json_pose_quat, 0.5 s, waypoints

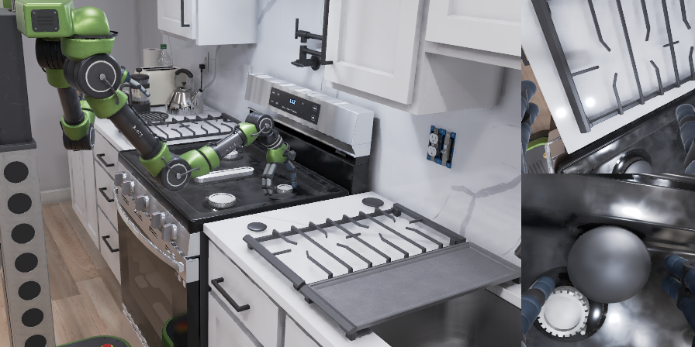R 698 -183 21, 2 -23 -97, -97 -23 3, 103, tips 0 -61 146, 12 60 147, -12 59 147. L 421 600 181, 43 15 -89, 86 -37 35, 126, tips 0 75 145, 12 -74 147, -12 -74 147. Base. Camera -272 -1754 725, 46 82 -34, 88 -48 3
{"right": {"position": [0.698, -0.183, 0.021], "rotation": [0.084, 0.780, -0.614, 0.080], "gripper": 0.103, "thumb": [0.000, -0.061, 0.146], "index": [0.012, 0.060, 0.147], "middle": [-0.012, 0.059, 0.147]}, "left": {"position": [0.421, 0.600, 0.181], "rotation": [0.062, 0.796, 0.558, 0.225], "gripper": 0.126, "thumb": [0.000, 0.075, 0.145], "index": [0.012, -0.074, 0.147], "middle": [-0.012, -0.074, 0.147]}, "base": [0.000, 0.000, 0.000]}

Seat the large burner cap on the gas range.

{"right": {"position": [0.698, -0.189, -0.004], "rotation": [0.081, 0.775, -0.622, 0.078], "gripper": 0.104, "middle": [-0.012, 0.060, 0.147]}}
